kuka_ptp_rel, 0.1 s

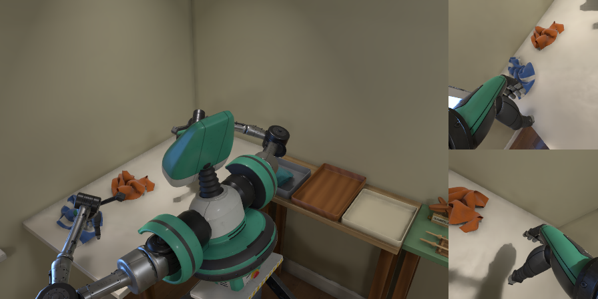R joints 103 81 -71 120 68 -85 55, 516 -339 164, -1 0 -100, 96 -29 -1, 95, tips 15 -8 124, 21 102 126, 4 102 126, -12 102 122, -27 100 104. L joints 103 82 -75 136 81 -68 33, 446 200 134, 0 0 -100, -91 42 0, 54, tips 15 -12 124, 21 -81 125, 4 -82 125, -13 -82 122, -28 -84 109. Torso joints 154. Base. Camera -534 752 1072, 52 -68 -51, -80 -60 0

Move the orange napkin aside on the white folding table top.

R: PTP_REL {A1 1.51, A2 -1.93, A3 -2.01, A4 -1.27, A5 0.24, A6 1.13, A7 -0.92}
L: PTP_REL {A1 -0.14, A2 0.04, A3 -0.13, A4 0.02, A5 -0.15, A6 0.15, A7 0.00}
L: GRIP(54.3)
SET_torso({t1 0.9})
